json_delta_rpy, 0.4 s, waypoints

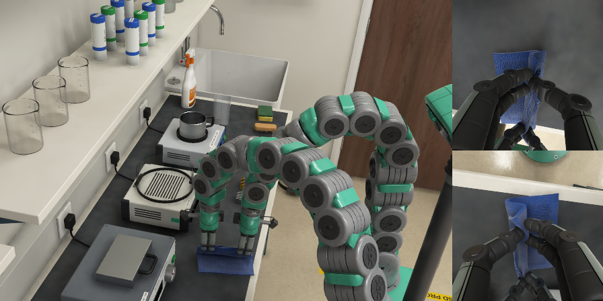R 435 -87 54, 6 5 -100, -27 96 3, 0, tips 0 -12 145, 12 3 146, -12 3 147. L 538 -64 56, -3 2 -100, 27 -96 -3, 0, tips 0 10 145, 12 -2 146, -12 -3 147. Camera 218 1109 1170, 20 -82 -53, -96 -28 7

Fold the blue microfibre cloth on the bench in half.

{"right": {"position": {"x": -2.1, "y": 10.3, "z": -21.2}, "rotation": {"roll": -1.5, "pitch": -0.1, "yaw": 1.0}, "thumb": {"thumb_x": 0.0, "thumb_y": 32.5, "thumb_z": -20.5}, "index": {"index_x": 0.0, "index_y": -24.6, "index_z": -14.7}, "middle": {"middle_x": 0.0, "middle_y": -25.3, "middle_z": -15.5}}, "left": {"position": {"x": -1.6, "y": 10.6, "z": -23.0}, "rotation": {"roll": -1.4, "pitch": -0.5, "yaw": 0.9}, "thumb": {"thumb_x": 0.0, "thumb_y": -30.5, "thumb_z": -19.8}, "index": {"index_x": 0.0, "index_y": 24.0, "index_z": -14.7}, "middle": {"middle_x": 0.0, "middle_y": 26.6, "middle_z": -15.5}}}
